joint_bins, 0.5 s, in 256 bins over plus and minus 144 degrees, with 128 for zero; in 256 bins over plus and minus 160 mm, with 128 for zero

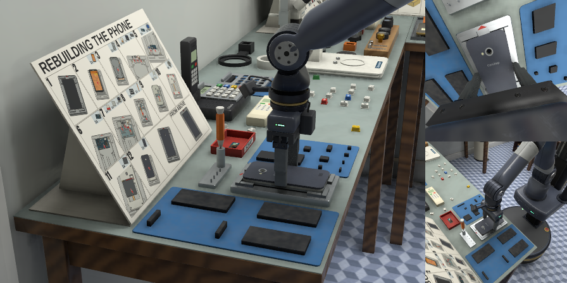R joints -4 33 92 0 55 4, 492 30 34, 0 0 -100, -1 -100 0, 72. Torso joints 380. Base. Camera 253 1055 537, 32 -86 -39, -94 -34 -2

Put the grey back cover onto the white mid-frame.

128 128 128 128 128 128 199 128 128 128 128
